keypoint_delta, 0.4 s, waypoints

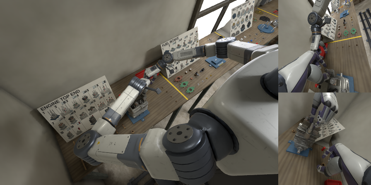R 63 802 600, -19 97 -15, -92 -23 -32, 16, tips 23 25 125, 21 67 126, 7 44 74, -10 40 66, -21 39 60. L 37 725 469, 0 100 -1, -31 -1 -95, 10, tips 15 -29 124, 15 -65 126, 7 -44 74, -10 -40 66, -21 -39 59. Base. Camera 950, 0 84 54, 100 0 0

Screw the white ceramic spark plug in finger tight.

R500501500496498498504500501t500500500i500500500m500500500r500500499l500500500 L500502499524500502472500505t500500500i500500500m500500500r500500500l500500500 B500500500
